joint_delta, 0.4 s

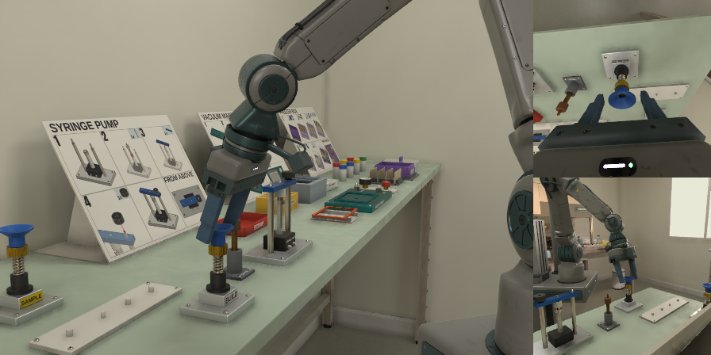R joints 102 21 69 125 -43 33 39, 391 -312 125, 25 -25 -94, 68 73 -1, 66. Torso joints 533. Camera 582 461 318, -32 -94 -15, -95 32 1

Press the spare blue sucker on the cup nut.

R641459644477604557409500
